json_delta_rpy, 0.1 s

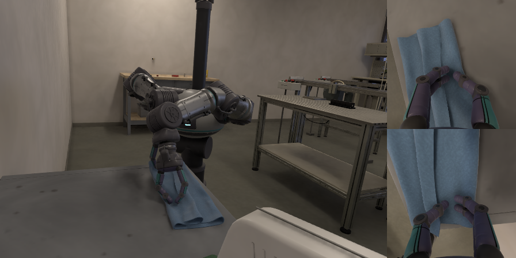R 386 82 913, 7 7 -99, 67 -74 -1, 7, tips 0 -9 96, 8 9 97, -8 8 96. L 525 187 913, 34 36 -87, 35 -90 -24, 4, tips 0 8 95, 8 -8 97, -8 -7 96. Camera 988 417 1193, -89 -38 -24, -40 91 6

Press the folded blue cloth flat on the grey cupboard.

{"right": {"position": {"x": -0.9, "y": 0.8, "z": -0.1}, "grip": 0.20, "thumb": {"thumb_x": 0.0, "thumb_y": -2.1, "thumb_z": 0.0}, "index": {"index_x": 0.0, "index_y": 1.6, "index_z": 0.0}, "middle": {"middle_x": 0.0, "middle_y": 1.7, "middle_z": 0.3}}, "left": {"position": {"x": -0.4, "y": 1.7, "z": 0.2}, "grip": 0.17, "thumb": {"thumb_x": 0.0, "thumb_y": 1.8, "thumb_z": 0.2}, "middle": {"middle_x": 0.0, "middle_y": -1.8, "middle_z": 0.2}}}
